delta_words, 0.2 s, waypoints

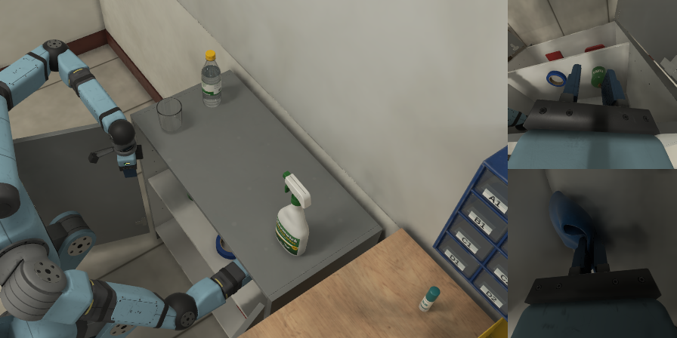R 255 1605 962, 61 59 53, 44 -81 39, 9. L -345 1430 1076, 0 100 0, -18 0 98, 36. Camera 2178, 3 80 60, 100 -4 0

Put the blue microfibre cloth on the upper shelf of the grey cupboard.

R down 3 near 1 tipaway 0 close 4 L right 0 tipright 1
